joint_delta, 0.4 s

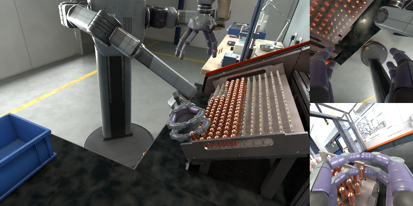R joints 93 -15 -131 63 -165 93 61, 805 81 149, 93 -31 17, -21 -88 -44, 0, tips 22 -10 155, 22 7 155, -22 15 155, -22 -15 156. L joints 79 79 -56 119 -80 111 -49, 440 291 281, 0 0 -100, 0 -100 0, 151, tips 22 88 176, 22 -88 176, -22 -88 176, -22 88 176. Torso joints 630. Camera 1220 -228 546, -79 33 -51, 35 93 7

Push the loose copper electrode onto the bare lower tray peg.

R496498499494498498500500t500501500i500499499m500498499r500502499
